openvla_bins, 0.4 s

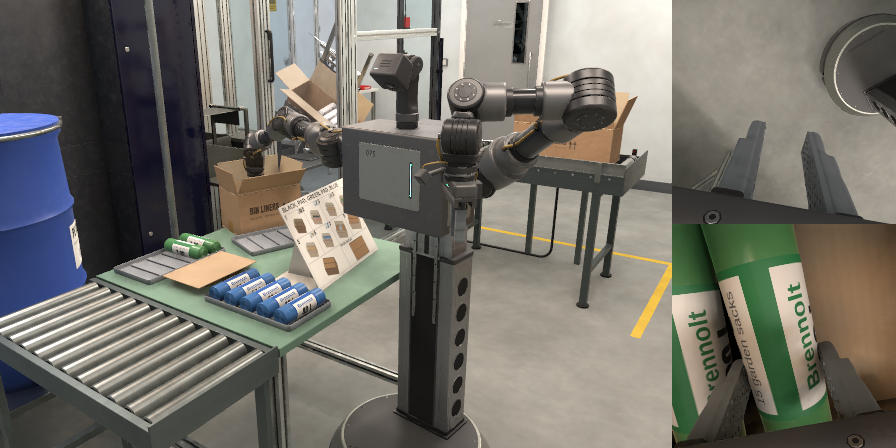R -333 -73 2491, -3 91 41, 84 -20 51, 53. L 259 20 1273, 2 95 32, -4 -32 95, 30. Base. Camera 826, -2 -95 -32

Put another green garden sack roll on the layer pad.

124 130 126 128 128 128 158 128 128 128 128 128 128 70 128 128 128
